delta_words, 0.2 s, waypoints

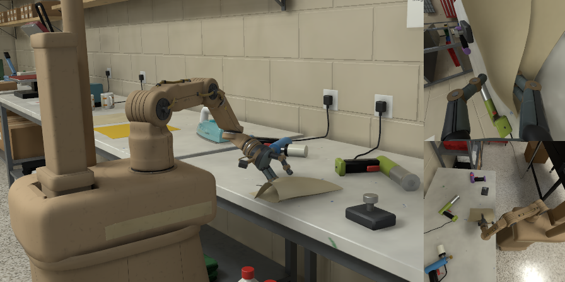R 196 405 1421, 63 46 -62, -26 88 39, 23, tips 0 -19 122, 10 18 123, -10 18 123. Camera 445, -1 20 98, 100 4 0

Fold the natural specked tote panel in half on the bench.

R close 2t500501500i500500500m500500500
